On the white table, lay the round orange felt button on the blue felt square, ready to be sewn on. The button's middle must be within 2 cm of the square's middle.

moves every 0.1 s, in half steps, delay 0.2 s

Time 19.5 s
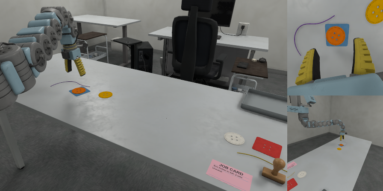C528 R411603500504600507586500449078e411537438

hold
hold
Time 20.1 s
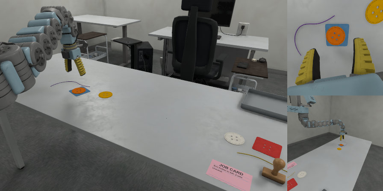C528 R411602500504600507586500449078e411537438

hold
hold
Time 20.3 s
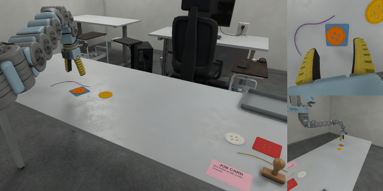C528 R411602500504600507586500449078e411537438

done
